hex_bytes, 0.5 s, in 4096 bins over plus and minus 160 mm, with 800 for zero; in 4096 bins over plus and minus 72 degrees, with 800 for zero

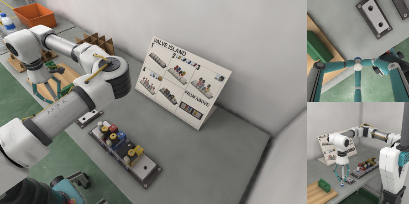R -432 607 528, -1 100 1, -29 0 -96, 17, tips 0 -14 199, 12 7 199, -14 8 199. Base. Camera 696, 2 75 66, 100 -2 0

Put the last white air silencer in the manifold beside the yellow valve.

C228D756180080573AFCC800800800800800800800800800800800800
